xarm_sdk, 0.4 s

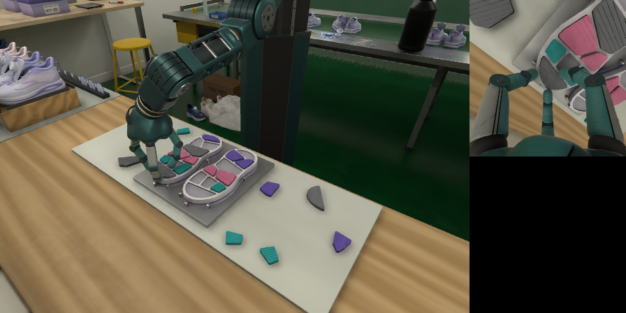R 371 -426 879, 0 0 -100, 54 84 0, 41, tips 0 -28 152, 26 15 153, -25 15 153. Base. Camera 934 -347 1300, -79 15 -59, 19 98 -1
arm.set_servo_cartesian([370.9, -425.6, 878.7, 179.8, 0.1, 147.3])
arm.set_gripper_position(238)
arm.move_thumb(0.0, -27.9, 152.4)
arm.move_index(26.0, 15.0, 152.6)
arm.move_middle(-25.1, 14.5, 152.6)
base.move(0.0, 0.0, 0.0)

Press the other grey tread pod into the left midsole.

arm.set_servo_cartesian([370.8, -425.3, 884.6, 179.8, 0.1, 147.3])
arm.set_gripper_position(263)
arm.move_thumb(0.0, -30.7, 152.4)
arm.move_index(27.5, 15.9, 152.8)
arm.move_middle(-26.9, 15.8, 152.6)
